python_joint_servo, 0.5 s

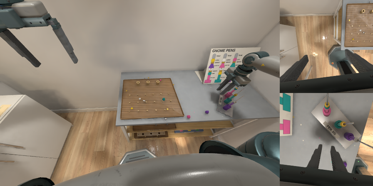R joints 77 89 -87 93 -91 80 -79, 447 -676 929, 0 0 -100, -99 12 0, 30. L joints 113 47 -80 110 -65 109 -112, 504 249 1249, 0 0 -100, 0 -100 0, 128. Torso joints 739. Base. Camera 128 -15 1458, 61 -11 -79, -18 -98 0
right.servo_j([1.347, 1.548, -1.517, 1.623, -1.586, 1.401, -1.374])
right.gripper.move(0.030)
left.servo_j([1.979, 0.820, -1.396, 1.913, -1.129, 1.907, -1.948])
left.gripper.move(0.128)
torso.move(0.739)
base.move(0.000, 0.000, 0.000)

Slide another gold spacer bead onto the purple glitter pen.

right.servo_j([1.364, 1.307, -1.581, 1.608, -1.634, 1.360, -1.141])
right.gripper.move(0.024)
left.servo_j([1.979, 0.821, -1.395, 1.916, -1.128, 1.906, -1.946])
